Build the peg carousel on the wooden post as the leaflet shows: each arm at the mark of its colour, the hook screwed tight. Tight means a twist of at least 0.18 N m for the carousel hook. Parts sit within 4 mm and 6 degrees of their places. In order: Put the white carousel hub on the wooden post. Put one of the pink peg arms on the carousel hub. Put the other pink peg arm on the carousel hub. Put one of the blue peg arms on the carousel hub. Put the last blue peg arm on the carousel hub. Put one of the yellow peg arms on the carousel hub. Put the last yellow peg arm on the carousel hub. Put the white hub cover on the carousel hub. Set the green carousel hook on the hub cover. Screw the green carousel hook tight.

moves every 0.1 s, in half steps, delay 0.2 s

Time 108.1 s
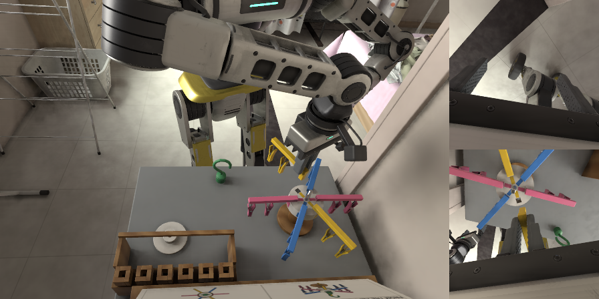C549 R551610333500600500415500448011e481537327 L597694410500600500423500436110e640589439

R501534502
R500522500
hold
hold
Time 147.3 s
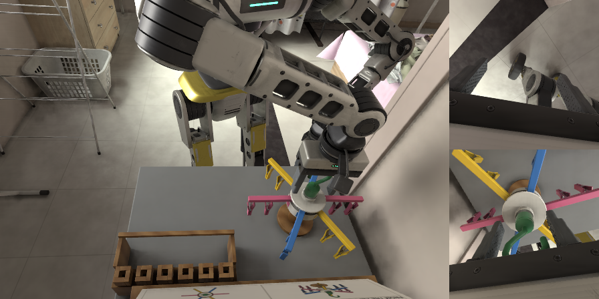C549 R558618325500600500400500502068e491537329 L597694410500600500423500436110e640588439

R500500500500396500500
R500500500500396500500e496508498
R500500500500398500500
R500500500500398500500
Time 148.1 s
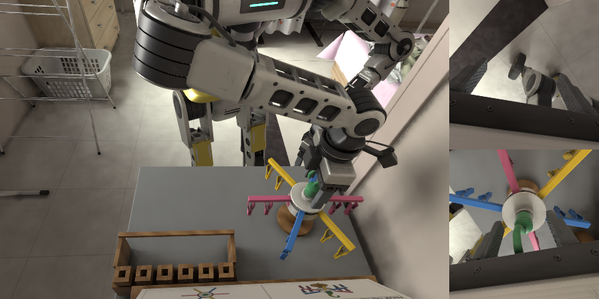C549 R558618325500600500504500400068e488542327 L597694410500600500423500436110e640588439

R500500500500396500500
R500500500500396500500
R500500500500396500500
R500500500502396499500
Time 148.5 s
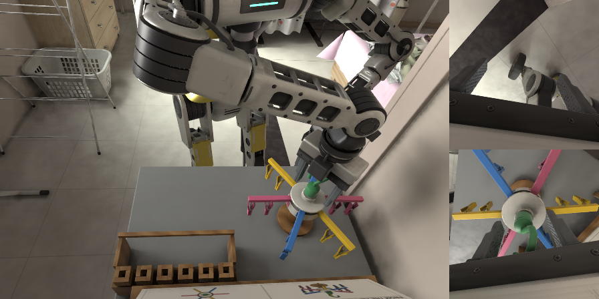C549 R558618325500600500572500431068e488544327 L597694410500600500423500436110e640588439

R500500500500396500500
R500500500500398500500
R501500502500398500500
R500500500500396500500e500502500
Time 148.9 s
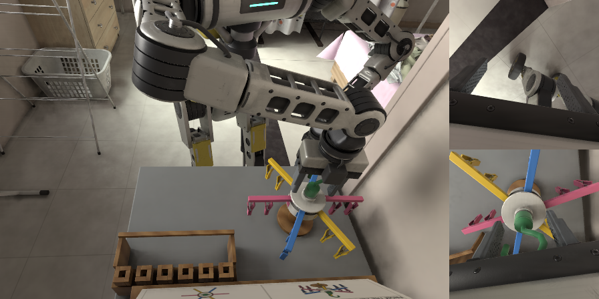C549 R558618325500600500600500501068e487546326 L597694410500600500423500436110e640588439

R500500500500396500500
R500500500500396500490
R500500500500396500500
R500500500500404500500
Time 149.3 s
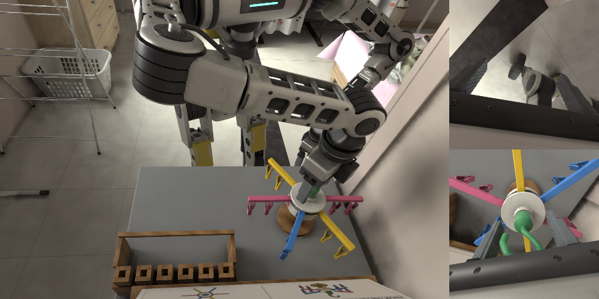C549 R558618326500600500572500570068e487547326 L597694410500600500423500436110e640588439

R500500500500440500500
R500500500500478500500
hold
hold
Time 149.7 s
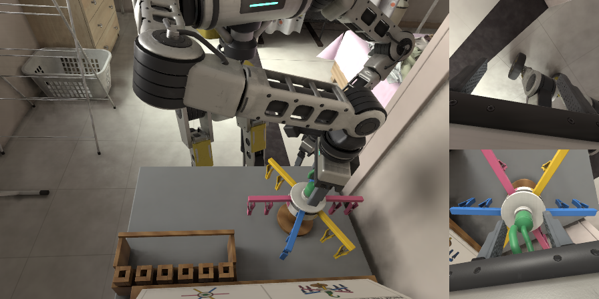C549 R558618326500600500524500597058e487549326 L597694410500600500423500436110e640588439

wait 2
R500500500500500500460
R500500500500500500460
R500500500500500500460
R500500500500500500473
hold
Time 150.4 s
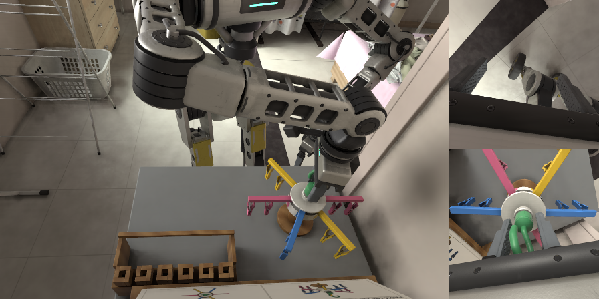C549 R558618326500600500524500597026e487549326 L597694410500600500423500436110e640588439

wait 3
R500500500500532500500
R500500500500564500500e498490501
R500502500500578500500
R500502500500578500500
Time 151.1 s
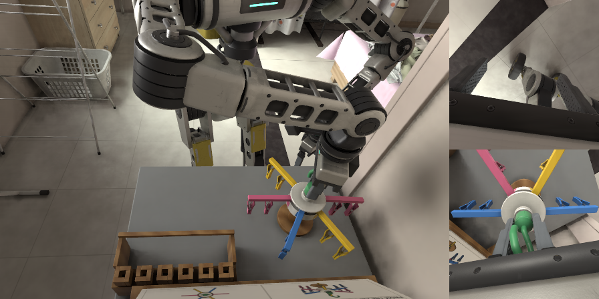C549 R558618326500600500532500595026e487549326 L597694410500600500423500436110e640588439

R500502500500578500500
R500500500500578500500
R500500500500578500500
R500500500500578500500
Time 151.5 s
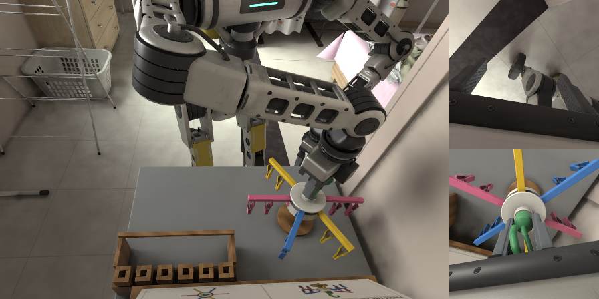C549 R558618325500600500583500556026e487548326 L597694410500600500423500436110e640588439

R500500500500578500500e501488502
R500502500500578500500
R501502502500578500500
R502502499500580500500
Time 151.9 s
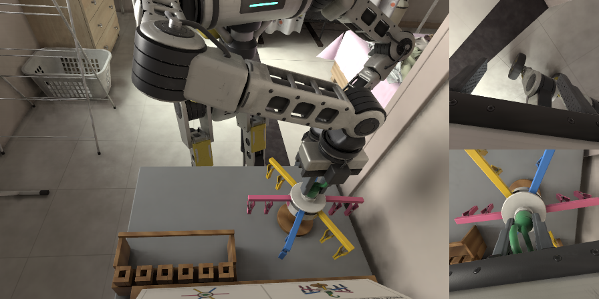C549 R558618325500600500600500509026e487546326 L597694410500600500423500436110e640588439

R502502499500580500500
R500502500500578500500
R500502500500578500500
R501502502500578500500
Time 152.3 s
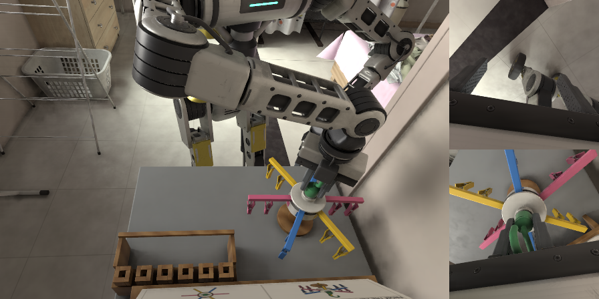C549 R558618325500600500588500452026e488545326 L597694410500600500423500436110e640588439

R503502501500578500500e504492502
R503502501500572500500
R502502499501546497500
R502502499501518497500
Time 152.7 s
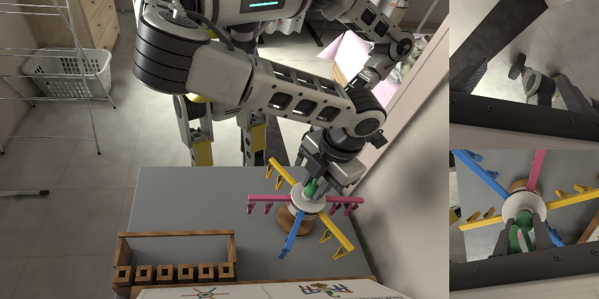C549 R558618325499600500541500409026e488544327 L597694410500600500423500436110e640588439

hold
hold
R503502501500538500500
R503504501500576500500
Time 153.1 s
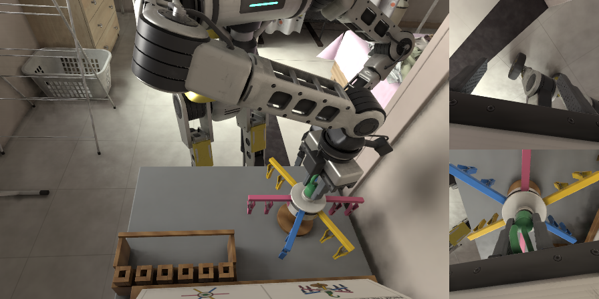C549 R558618325500600500527500404026e488543327 L597694410500600500423500436110e640588439

R502504499500592500500e502486503
R502504499499594498500
R502504499499594498500
R502504499500594500500
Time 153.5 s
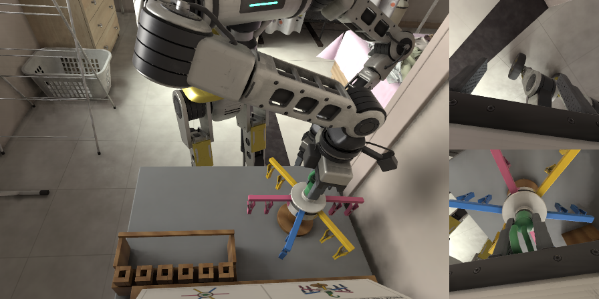C549 R558618325500600500475500403026e489542327 L597694410500600500423500436110e640588439

R502504499502594499500
R502504499500594500500
R502504499500594500500
R501504497500594500500
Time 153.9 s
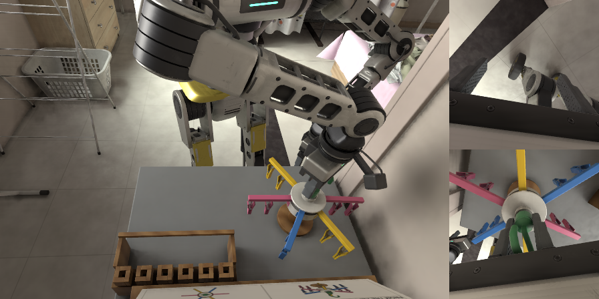C549 R557618325500600500424500435026e489540328 L597694410500600500423500436110e639588439

R501504497499596498500e506484506
R501504497500596500500
R501502497500594500500
R501502497500594500500
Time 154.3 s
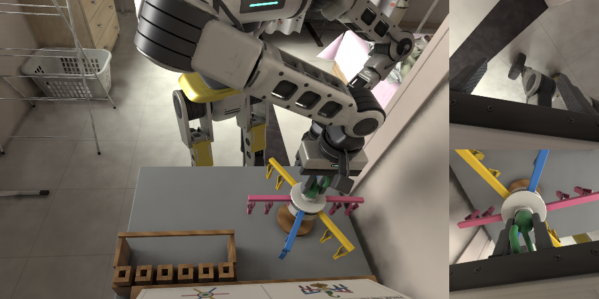C549 R558618326500600500400500508026e490537328 L597694410500600500423500436110e640588439

R499504498500594500500
R499504498500594500500
R499504498500594500500
R499504498500588500500
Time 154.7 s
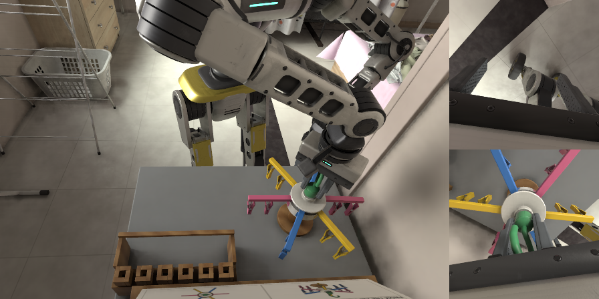C549 R558618326500600501429500570026e491534329 L597694410500600500423500436110e640588439

R499504498500556500500
hold
R499504498500504500500
hold
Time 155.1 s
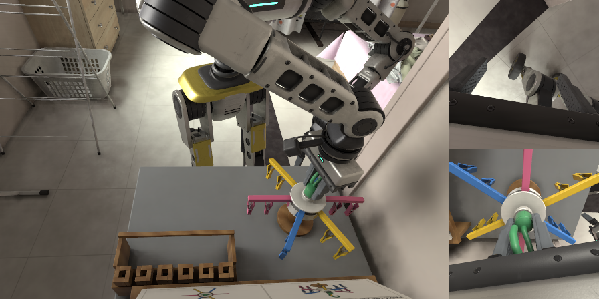C549 R558618326500600500470500596026e493532331 L597694410500600500423500436110e640588439

hold
R499502498
R499500498498498501540
R499500498498498501540
R499500498500500500537
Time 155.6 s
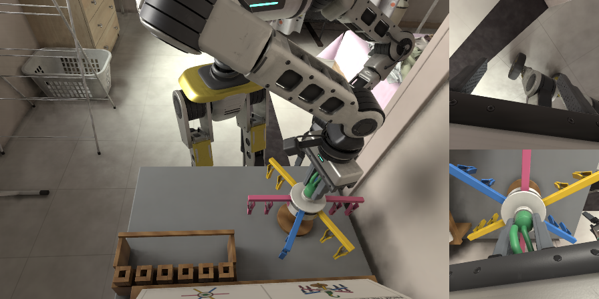C549 R558618326500600500472500596026e493532331 L597694410500600500423500436110e640588439

hold
R500500500500492500500
R500500500500458500500
R500500500500422500500
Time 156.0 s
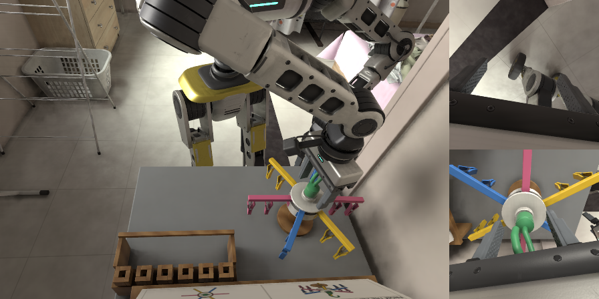C549 R557618325500600500472500596068e493532331 L597694410500600500423500436110e640588439

R500500500500406500500e494510494
R500500500500402500500
R502500499500402500500
R500500500500402500500
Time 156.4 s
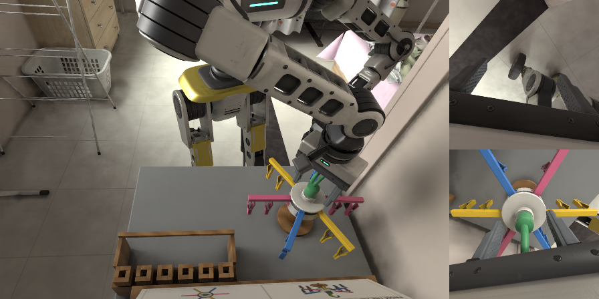C549 R557618325500600500431500573068e492534330 L597694410500600500423500436110e640588439

R500500500500402500500
R500500500500400500500
R500500500500400500500
R500500500499402498500
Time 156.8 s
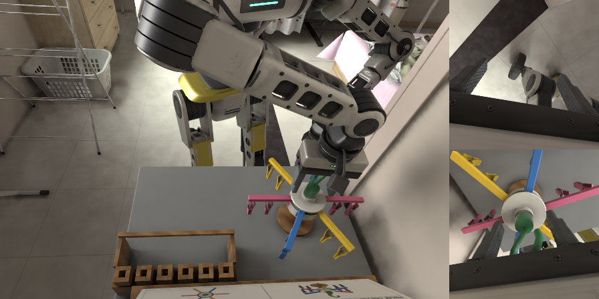C549 R558618325500600500400500499068e490537328 L597694410500600500423500436110e639588438

R500502500500402500500
R502500499500402500500e499508498
R502500499500402500500
R501500502500402500500
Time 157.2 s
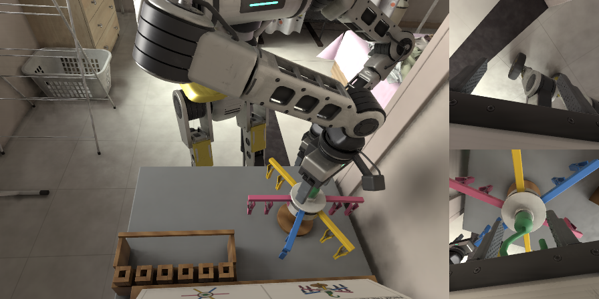C549 R558618325500600500427500432068e489540327 L597694410500600500423500436110e639588438

R498502501500400500500
R500500500500400500500
R500500500500402500500
R500500500500402500490
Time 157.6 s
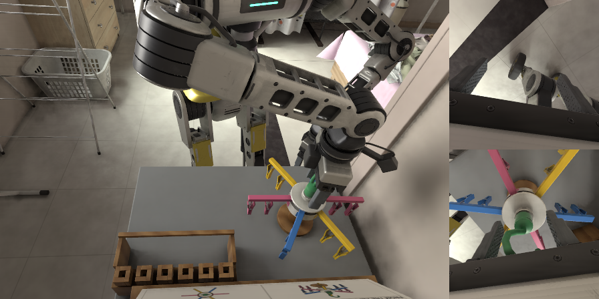C549 R558618325500600500491500400068e489542327 L597694410500600500423500436110e639588439

R498500501500402500500e497502499
R500500500502408499500
R500500500500442500500
R500500500500478500500
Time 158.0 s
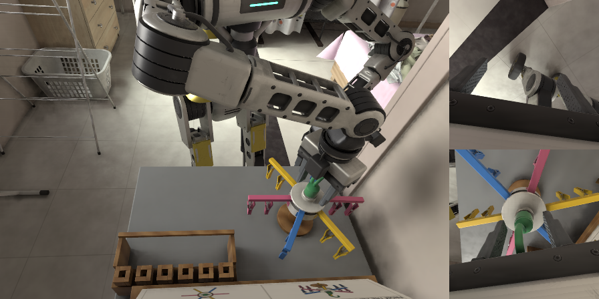C549 R558618325500600500552500415058e488544326 L597694410500600500423500436110e640588439

R500500500
hold
R500500500500502500460
R500500500500502500460
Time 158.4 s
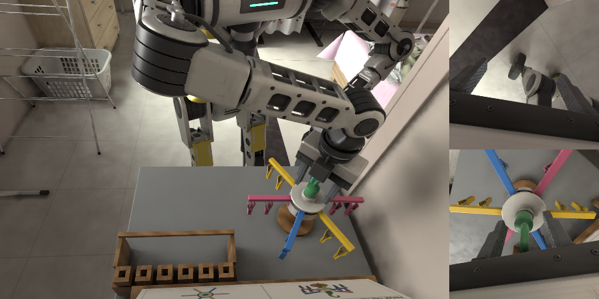C549 R558618325500600500573500431058e488545326 L597694410500600500423500436110e640588439

R500500500500500500460
R500500500500500500474
hold
hold
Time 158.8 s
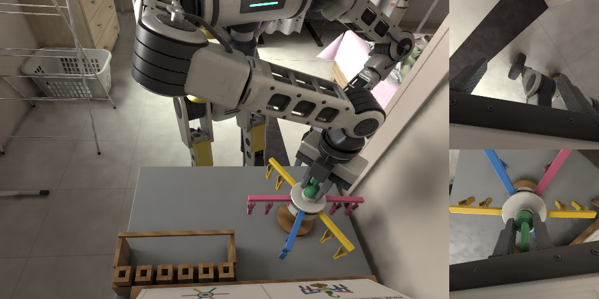C549 R558618325500600500572500431026e488545326 L597694410500600500423500436110e640588439

R500500500500536500505
R500502500500574500500
R502502499500590500500
R502502499500590500500
R502502499500590500500
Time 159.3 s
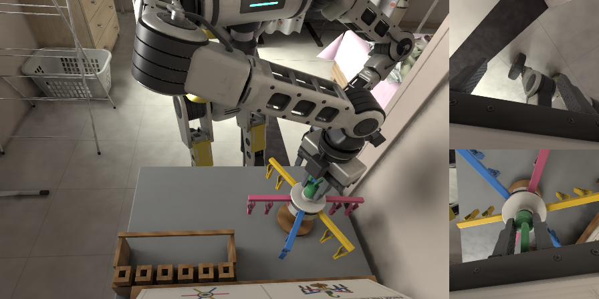C549 R558618325500600500544500410026e488544326 L597694410500600500423500436110e640588439

R502502499500590500500e505484504
R502502499500590500500
R502502499500590500500
R502502499500588500500
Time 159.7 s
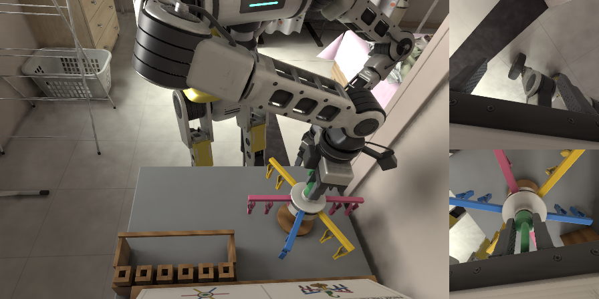C549 R558618325500600500488500401026e489542327 L597694410500600500423500436110e640588439

R501502497499588498500
R501502497499590498500
R502504499500590500500
R502504499500590500500
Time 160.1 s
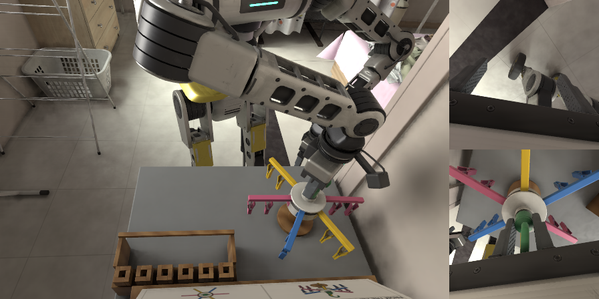C549 R557618325500600500424500435026e489540327 L597694410500600500423500436110e639588439

R502504499500590500500
R501504497500590500500e506484506
R499504498500590500500
R499504498500590500500
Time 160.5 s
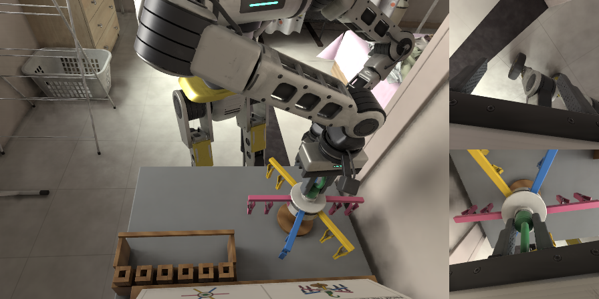C549 R558618325500600500400500497026e490538328 L597694410500600500423500436110e639588439

R501504497500590500500
R501504497500590500500
R501504497500590500500
R499504498500590500500
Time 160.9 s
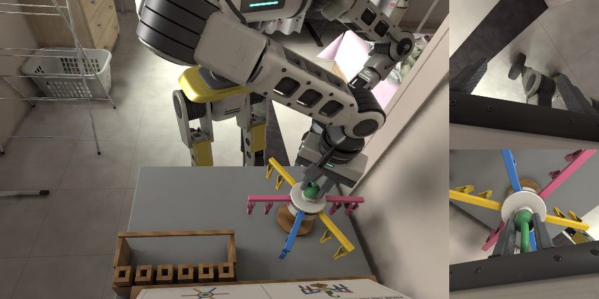C549 R558618325500600501415500552026e491535329 L597694410500600500423500436110e640588439

R499504498498584501500
R499504498498552501500
R499504498500520500500
hold
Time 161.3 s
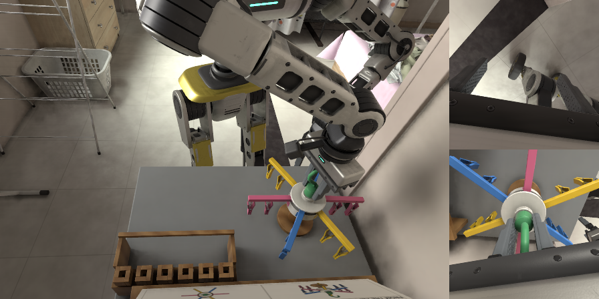C549 R558618326500600500469500595026e493532330 L597694410500600500423500436110e640588439

hold
hold
R499502498500498500540
R499502498500498500540
R500502500500498500527
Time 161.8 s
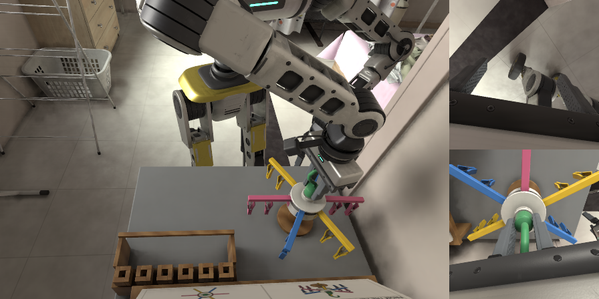C549 R558618326500600501473499596026e493532331 L597694410500600500423500436110e640588439

hold
R500500500500492500500
R500500500500458500500
R500500500499420498500
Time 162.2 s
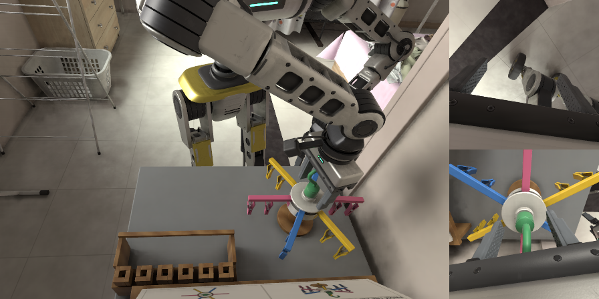C549 R558618325500600501472499596068e493532331 L597694410500600500423500436110e640588439

R500500500499400498500
R500500500500396500500
R500500500500396500500
R500500500500398500500e496506498
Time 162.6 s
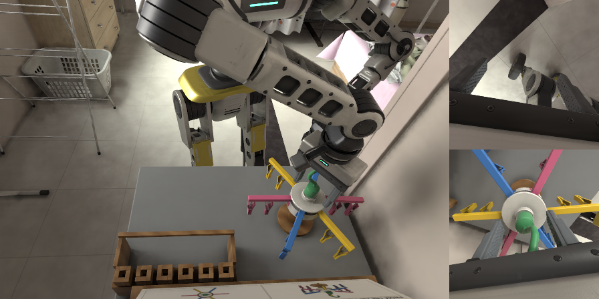C549 R558618325500600500437500577068e491535329 L597694410500600500423500436110e640588439

R498500501500398500500
R500498500499396498500
R500500500499396498500
R499500498500396500500
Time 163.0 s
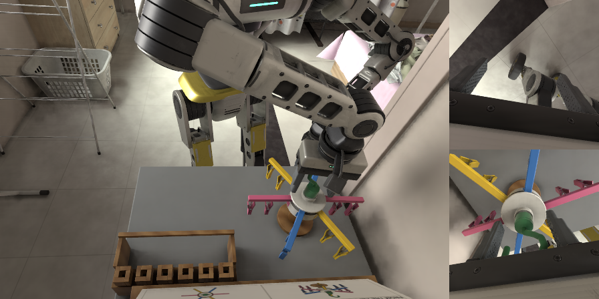C549 R557618325500600500400500502068e490537328 L597694410500600500423500436110e640588439

R500500500500396500500
R500500500500398500500
R500502500500398500500
R500502500500396500500
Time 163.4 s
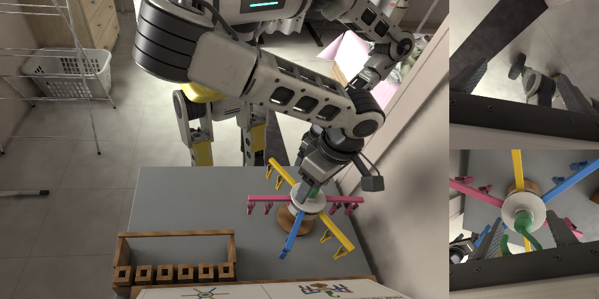C549 R557618325500600500427500432068e489540327 L597694410500600500423500436110e640588439

R500500500499396498500
R501500502499398498500e499506498
R502500499500398500500
R502500499500396500500
